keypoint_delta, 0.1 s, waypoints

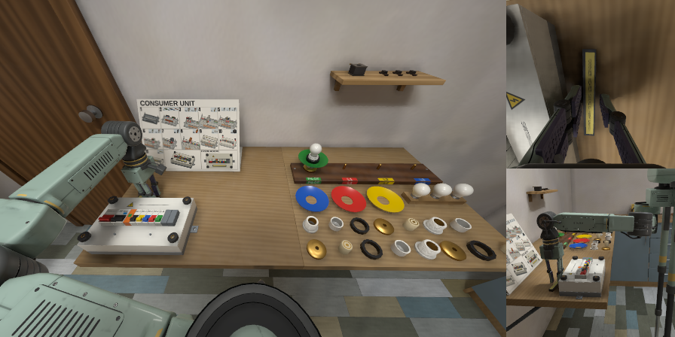R -366 488 396, -1 100 -8, 12 8 99, 26. Base. Head 0 42. Camera 517, 0 67 74, 100 0 0

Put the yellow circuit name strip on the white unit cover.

R498507498501500502501499502 B500500500 E496500
